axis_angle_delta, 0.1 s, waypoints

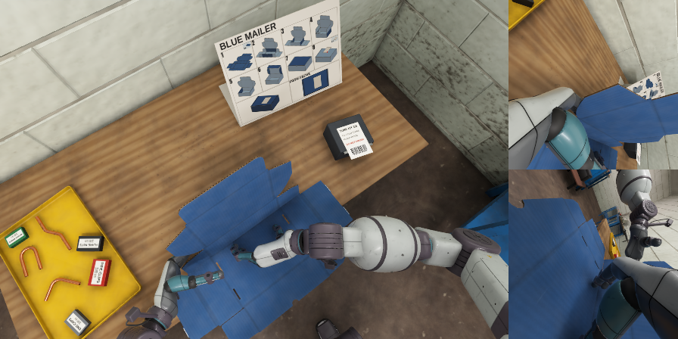R 569 -10 26, 58 2 -81, 3 100 4, 110, tips 25 -7 152, 31 117 157, 6 128 154. L 595 131 136, -8 -100 -5, -79 3 62, 119, tips 21 14 152, 30 -129 153, 6 -130 154. Base. Camera 483 57 978, 28 -18 -94, -56 -83 0

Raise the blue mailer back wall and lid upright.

right position: -1.1 -0.2 0.2; rotation: 0.07 -0.99 -0.07 7.0; gripper: 10.4; thumb: -0.3 0.3 0.1; index: -0.1 0.4 -0.1; middle: 0.0 -0.4 0.0
left position: 0.0 0.0 0.1; rotation: -0.61 -0.76 0.21 0.3; gripper: 11.9; thumb: 0.0 0.0 0.0; index: 0.0 0.0 0.0; middle: 0.0 0.0 -0.1
base: 0.0 0.0 0.0
